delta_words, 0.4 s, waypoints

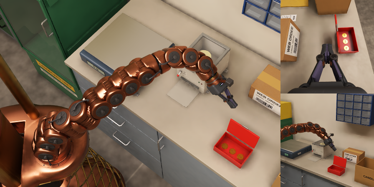R 256 1471 801, 57 64 -51, -66 0 -75, 0. Camera 2549, -8 86 51, 100 9 0

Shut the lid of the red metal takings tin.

R right 16 down 24 near 21 tipaway 0 open 1
